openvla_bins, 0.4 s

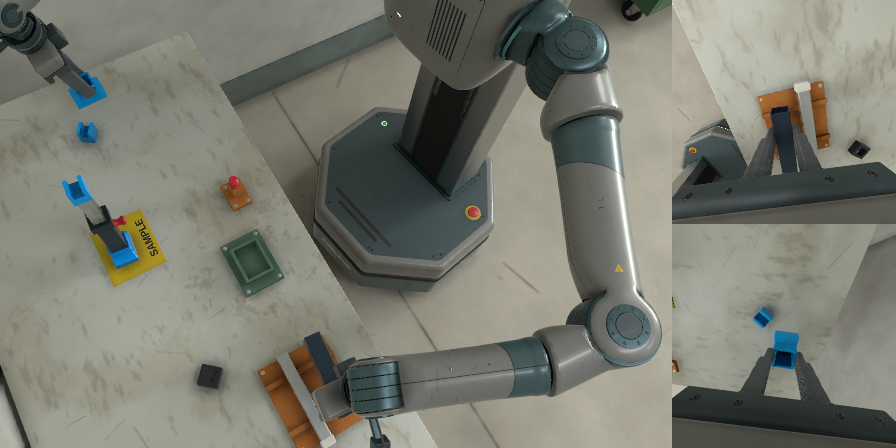R -517 -288 1241, 16 25 95, -55 -78 30, 39. L 1 290 1059, -20 27 94, -89 34 -29, 30. Base. Camera 1914, 6 -39 -92

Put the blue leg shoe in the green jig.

171 161 96 125 152 183 58 117 117 125 104 110 179 39 128 128 128
